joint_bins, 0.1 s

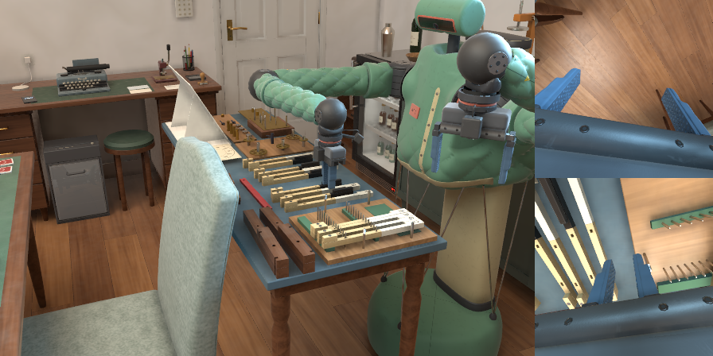R joints 92 11 -87 107 -88 93 -84, 602 192 917, 0 0 -100, 0 100 0, 26. L joints 144 83 -117 92 97 -116 49, 597 752 1165, 0 0 -100, -64 77 0, 110. Torso joints 533. Camera 1269 1499 1557, -31 -86 -39, -94 35 -2

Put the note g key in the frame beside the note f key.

126 133 126 132 125 126 127 60 128 128 128 128 128 128 128 255 128
